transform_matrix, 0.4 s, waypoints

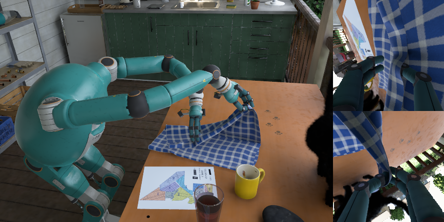R 796 59 194, 65 31 -69, 6 89 46, 0, tips 0 -5 145, 12 5 147, -12 4 146. L 590 8 40, 13 -69 -71, 14 72 -68, 20, tips 0 19 145, 12 -18 146, -12 -18 146. Camera 736 -1013 783, -22 83 -50, 97 24 -4
right matrix: -0.760 0.056 0.648 0.796 0.334 0.889 0.315 0.059 -0.558 0.455 -0.694 0.194; gripper: 0.000; thumb: 0.000 -0.005 0.145; index: 0.012 0.005 0.147; middle: -0.012 0.004 0.146
left matrix: -0.981 0.143 0.128 0.590 0.015 0.721 -0.692 0.008 -0.191 -0.678 -0.710 0.040; gripper: 0.020; thumb: 0.000 0.019 0.145; index: 0.012 -0.018 0.146; middle: -0.012 -0.018 0.146

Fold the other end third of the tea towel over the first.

right matrix: -0.760 0.055 0.648 0.796 0.333 0.889 0.315 0.060 -0.559 0.455 -0.693 0.194; thumb: 0.000 0.025 0.125; index: 0.012 -0.021 0.132; middle: -0.012 -0.020 0.133
left matrix: -0.986 0.127 0.111 0.584 0.016 0.725 -0.689 0.006 -0.167 -0.677 -0.717 0.039; gripper: 0.019; thumb: 0.000 0.018 0.145
